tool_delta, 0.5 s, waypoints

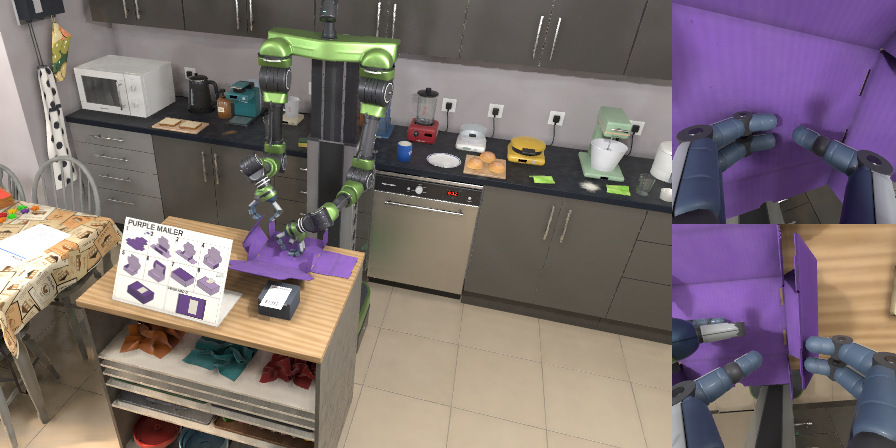R -253 1124 1849, -7 98 -20, -96 -2 27, 42, tips 0 -30 130, 12 29 130, -12 28 131. L -158 1240 1798, -33 94 9, -90 -34 26, 15, tips 0 17 130, 12 -16 131, -12 -15 131. Base. Camera 1249, 2 52 85, 100 -4 0

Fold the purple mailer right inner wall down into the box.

R394475481540494503501t500500500i500500500m500501500 L497496514496499500506t500500501i500492504m500496503
